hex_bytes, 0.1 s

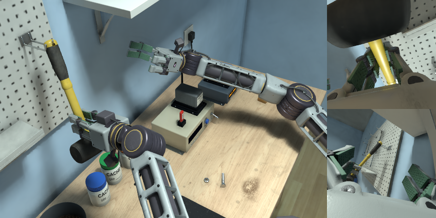R -99 537 877, -70 -48 -53, -61 3 79, 112. L -243 580 637, -76 23 61, -65 -15 -75, 22. Camera 962, -3 65 76, 100 5 0

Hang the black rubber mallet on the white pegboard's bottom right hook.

7FF8037FC8008008000027F78257FD80A801835FFF
